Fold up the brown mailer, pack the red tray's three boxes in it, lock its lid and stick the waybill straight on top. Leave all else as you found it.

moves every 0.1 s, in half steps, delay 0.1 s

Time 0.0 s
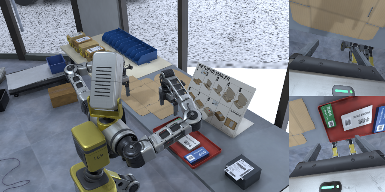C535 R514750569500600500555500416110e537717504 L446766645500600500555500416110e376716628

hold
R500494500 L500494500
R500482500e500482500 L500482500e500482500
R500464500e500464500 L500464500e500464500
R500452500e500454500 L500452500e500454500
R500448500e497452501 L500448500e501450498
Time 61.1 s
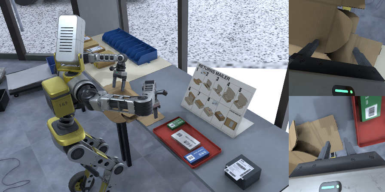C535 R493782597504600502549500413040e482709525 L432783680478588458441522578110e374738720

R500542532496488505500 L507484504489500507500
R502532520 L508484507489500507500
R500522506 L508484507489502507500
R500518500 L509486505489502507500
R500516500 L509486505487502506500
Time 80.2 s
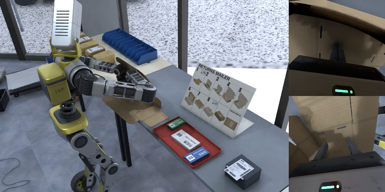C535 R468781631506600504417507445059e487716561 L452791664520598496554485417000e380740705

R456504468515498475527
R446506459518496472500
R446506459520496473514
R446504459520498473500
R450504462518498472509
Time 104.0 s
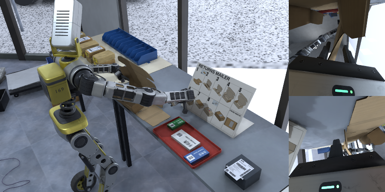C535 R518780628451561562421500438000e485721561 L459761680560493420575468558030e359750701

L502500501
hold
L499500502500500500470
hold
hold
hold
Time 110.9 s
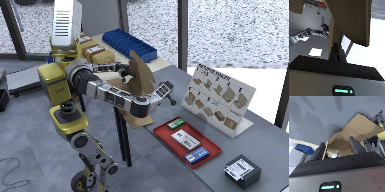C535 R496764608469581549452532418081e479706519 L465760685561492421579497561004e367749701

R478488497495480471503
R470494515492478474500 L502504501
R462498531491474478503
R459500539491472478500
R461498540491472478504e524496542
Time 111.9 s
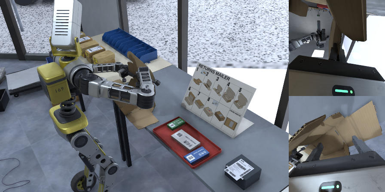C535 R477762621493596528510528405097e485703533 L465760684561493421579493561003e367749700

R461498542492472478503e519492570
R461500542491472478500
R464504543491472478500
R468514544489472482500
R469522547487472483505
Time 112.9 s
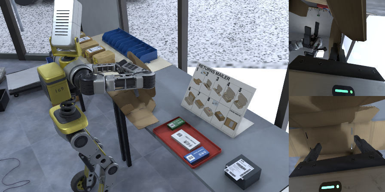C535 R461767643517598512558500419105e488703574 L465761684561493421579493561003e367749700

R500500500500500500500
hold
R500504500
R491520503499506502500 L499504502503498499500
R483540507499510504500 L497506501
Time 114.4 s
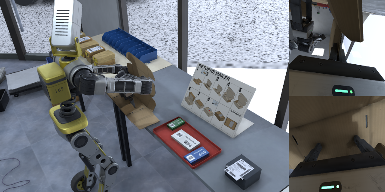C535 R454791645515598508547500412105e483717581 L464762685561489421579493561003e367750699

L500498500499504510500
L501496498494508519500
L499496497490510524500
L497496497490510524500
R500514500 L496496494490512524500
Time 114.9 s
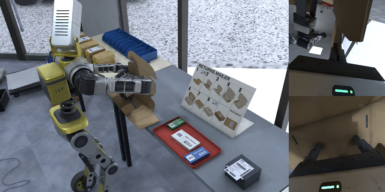C535 R454791645516598508547500412105e482717581 L463761684557491418582508556003e368748700

L496498494489512526500
L497500495489508528500
L499502496489506528500
L503504499489504528500
L506506500488502530500e504490514
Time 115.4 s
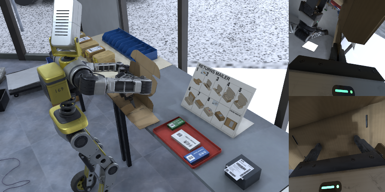C535 R454791645516598508547500412105e482717581 L462761684553491416581532548003e370747702

L508508501490502530500
L508508501490502530500
L508508501490504528500
L508508501489504528500
L506510500488504530500e512502496
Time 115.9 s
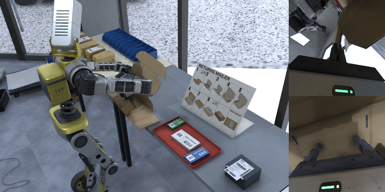C535 R454791645515598508547500412105e482718581 L465762685555493417571556543003e370745703

L506510500488504530500
L505510497488504530500
L505510497490504528500
L501508496494504519500
L499504496
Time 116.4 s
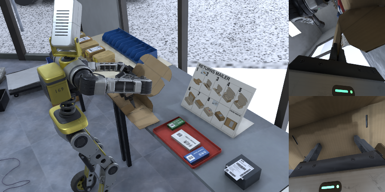C535 R454791645515598508547500412105e482718581 L466764686557496418556575535003e372745703

hold
hold
L501506496497506514500
L503508497492506523500
L503510497490506524500
L501510496490506524500
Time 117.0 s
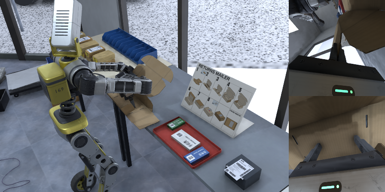C535 R454791645515598508547500412105e482718581 L467765686557497418549582531003e373745703

L501508496490506524500
L501508496492506523500
L501506496495506515500
L499502496498506506514
L499498496506506494513
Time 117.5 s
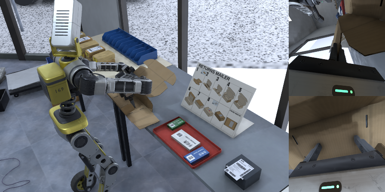C535 R454791645515598508547500412105e482718581 L468767687557499418536590524003e374744703

L503494499512504483517
L506492502514504477500
L505492504513502475523
L501492511513500475500
L495496521513500475519
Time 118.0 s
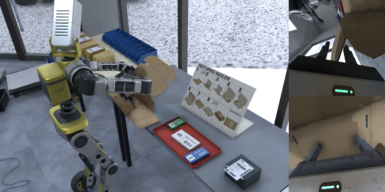C535 R454791645516598508547500412105e482718581 L468765686555498416550581531050e376744702

L488496536513500475500
L480496546511500479496
L469496559510500484500
L464498568506500489493
L461500573504500493500
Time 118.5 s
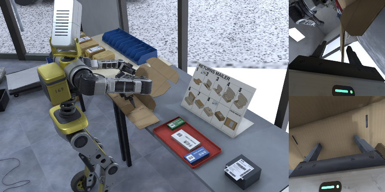C535 R454791645516598508547500412105e482718581 L464764697554496416565564539065e378742704

L465502566504502493485
L478518539511506493500
L492522506514508496500
L500512494509506499500
hold
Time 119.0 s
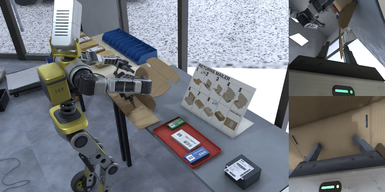C535 R454791645515598508547500412105e482718581 L456766709552499415571557542046e391732705

hold
L502502501
hold
L502506501504500499492
L500516500515502499500e476510509
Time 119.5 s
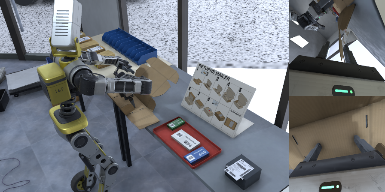C535 R454791645516598508547500412105e482718581 L456766709551501414571556543046e391732705

L498526499524504498485
L496530499528506497500
L499530497530506498492
L498532499530504498500
L498530499530504498492
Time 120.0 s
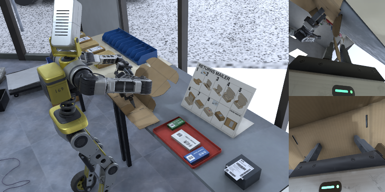C535 R454791645516598508547500412105e482718581 L455773708547520414574543551023e384734707

L498530499530506499500
L499528502528506499494
L499530502528504497500e474498514
L498530499528504497493
L499528497528504497500
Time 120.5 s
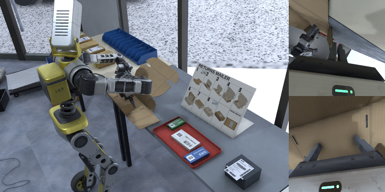C535 R454791645516598508547500412105e482718581 L455781708544542421578526557000e377735710

L506526489524504498500
L518528466513502500500
L521524450
L505506461500500500500
L485490482500502500515
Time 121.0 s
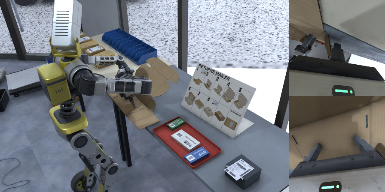C535 R454791645515598508547500412105e482718581 L457787700543552426579517559000e373737710

L477486488497504497500
L477486488493506496535
L482488490491508497500
L487488487490508499519
L494492479489508501500
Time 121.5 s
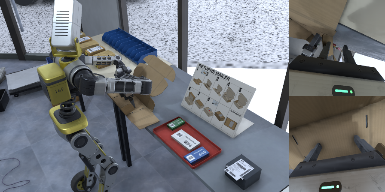C535 R454791645516598508547500412105e482718581 L452783697541548422582518554055e367737711

L499496470487508500516
L508498465488508498500
L515498463490506499505
L520496465492502499500
L520496467492500497492
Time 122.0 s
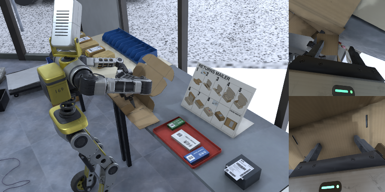C535 R454791645516598508547500412105e482718581 L453782689536539415586522547081e370739709

L517498470491498495500
L514500471492496493480
L506500470491496490500
L501502471488496485484
L501502473489496482500
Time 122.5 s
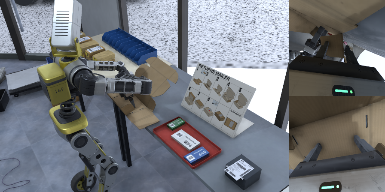C535 R454791645516598508547500412105e482718581 L456781681541530413586520547040e370743706

L501502477492498478487
L503500484494500479500
L507500492498500480490e501506492
L508500496501500485489
L509500499501500490493
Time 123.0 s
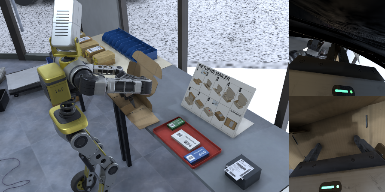C535 R454791645515598508547500412105e482718581 L457781676546517413588506547013e368748702

L511500499500500494494
L509500499
L509500499
hold
L507500498500498500500
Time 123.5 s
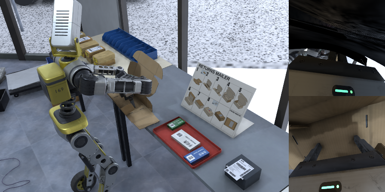C535 R454791645516598508546500411105e482718581 L458781677546516413588503547007e369748701

hold
hold
R498496499
R499474497499500502480
R503440492503504503500
R504420482506508508471
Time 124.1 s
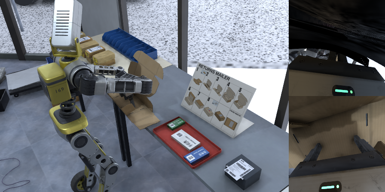C535 R454789645515599508546500411097e483717581 L459781676546516413588504547007e369748701

R508420477507510511500
R510432476507514511489
R515456473511520512500
R521480469514524515489
R526492467516528516500
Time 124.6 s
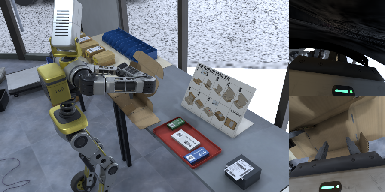C535 R457770639508599514535511407057e488708569 L459781676547516413588504548007e369748701

R528492467518528517490
R526492467518528517500
R526490467516528516489
R526490467516526516500
R527492469516526516493
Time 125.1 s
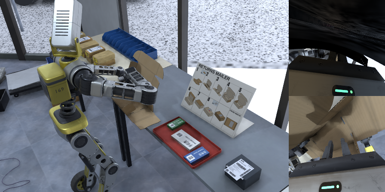C535 R464768630498596529507529404025e488709546 L459781676547516413588504548007e369748701

R527496469515526518500
R529500472514526522496
R529506472511524525500
R530510474509524524496
R530512474506524525500
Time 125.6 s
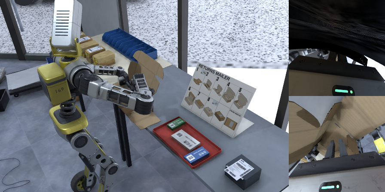C535 R471767622489590542478539411014e482709527 L459781676547516413588504548007e369748701

R531512477508524526500
R531512477508524526500
R530512474508524526496
R532510475508524526500
R531510477508522526495
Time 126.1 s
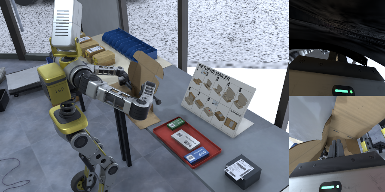C535 R479770615479583552449537422003e477709518 L459781676547516413588504548007e369748701

R530512479508522526500
R530512480508524526500
R532516494506520527500
R531522508505516529500
R530524518504516531500e516522533
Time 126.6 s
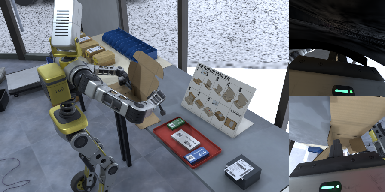C535 R488773610472572563427526437000e474710514 L459781676547516413588503548007e369748701

R530524518504516531500
R532524519504516531500
R526526523504514531500
R502526543505512523500
R480524561504508512500
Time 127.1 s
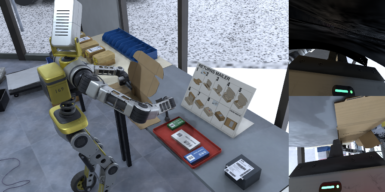C535 R496780616461560570414504449000e478718524 L459781676547516413588504548007e369748701

R479514544503504505500
hold
hold
R490502499
R481502494500500500514
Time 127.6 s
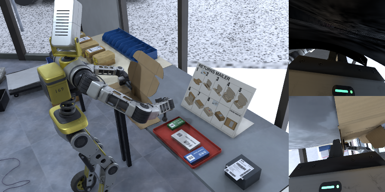C535 R493783624461555573412500453000e479722529 L459781677547516413588504548007e369748701

R475500487500498500512
R475502487502498501516
R477500492504500501500
R477500499503500503529
R473498504505500504500
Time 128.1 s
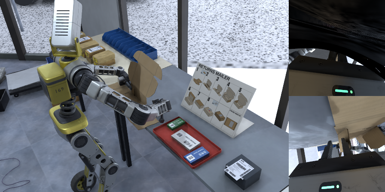C535 R488783622460554574412500453029e477722525 L459781676546516413588503547007e370748701

R473498512507500504515
R475498523508498507500
R481500532508500507506
R482502534508500509500
R482502534509500510494
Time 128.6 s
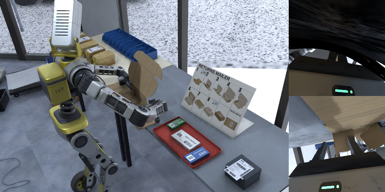C535 R482782626458547577412499452066e476725526 L459781676546516413588504547007e370748701

R485500533511500510500
R486500529512502508485
R489500528515502507500
R490500528516500508487
R494498525516500508500e495522521
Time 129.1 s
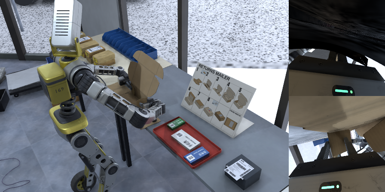C535 R478783634454535582412496453046e475732531 L459781677547516413588503548007e370748701

R495496521515500507486
R501496515513502506500
R500496513511500506491
R501498509507500504500
R502500507505500504497
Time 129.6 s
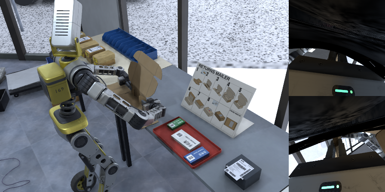C535 R477782639453521586412497453011e473737536 L458781677546516413588504547007e370748701

hold
R499500502500500500503
hold
hold
hold
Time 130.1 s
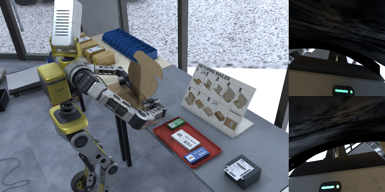C535 R478782640453519586412496453011e473738537 L459781677546516413588504547007e370748701

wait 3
R500498500e503504497 Le495506503
Re504508493 Le492514506
Re505512491 L502498501e489518509
Re508514490 Le488522511
Re508516488 Le487526513
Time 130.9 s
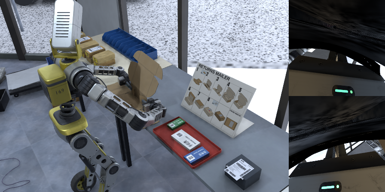C535 R478782640453519586412496453011e473739536 L459781676546516413588504547007e368750702

Re506520487 Le485528512
Re506522487 Le487530513
Re508522488 Le487530513
Re508522490 L500500500e490530511
Re506520489 Le490528509
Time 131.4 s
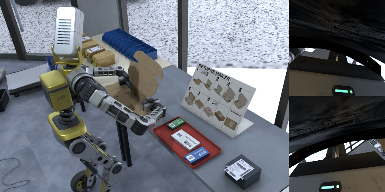C535 R478782640453519586412496453011e475745532 L459781676546516413588504547007e365757705

R500500500e505518491 Le492526510
Re504516493 Le495522509
Re504514495 L500502500e496516507
R500502500
Re500506500 Le499506502
